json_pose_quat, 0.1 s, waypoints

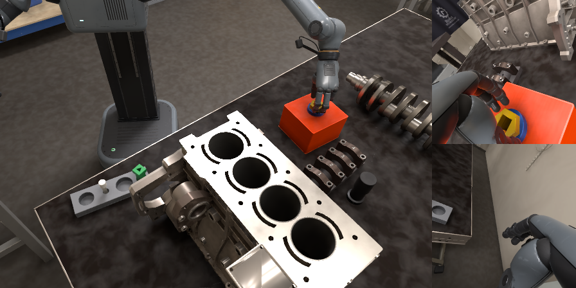R 543 -250 947, 0 0 -100, 100 0 0, 96, tips 17 -13 122, 29 106 123, 6 107 125, -18 107 121. L 473 695 844, 1 1 -100, -100 9 -1, 51, tips 17 -12 124, 27 -80 125, 6 -80 125, -13 -42 58. Camera 1214 274 1568, -63 8 -77, 10 100 3
{"right": {"position": [0.543, -0.250, 0.947], "rotation": [0.000, -0.707, -0.707, 0.001], "gripper": 0.096, "thumb": [0.017, -0.013, 0.122], "index": [0.029, 0.106, 0.123], "middle": [0.006, 0.107, 0.125], "ring": [-0.018, 0.107, 0.121]}, "left": {"position": [0.473, 0.695, 0.844], "rotation": [0.007, -0.676, 0.737, 0.002], "gripper": 0.051, "thumb": [0.017, -0.012, 0.124], "index": [0.027, -0.080, 0.125], "middle": [0.006, -0.080, 0.125], "ring": [-0.013, -0.042, 0.058]}}

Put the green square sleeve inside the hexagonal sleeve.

{"right": {"rotation": [0.000, -0.707, -0.708, 0.000]}, "left": {"position": [0.446, 0.614, 0.867], "rotation": [0.008, -0.720, 0.694, 0.004], "gripper": 0.055, "thumb": [0.017, -0.010, 0.124], "index": [0.027, -0.083, 0.125], "middle": [0.006, -0.083, 0.125], "ring": [-0.013, -0.041, 0.065]}}
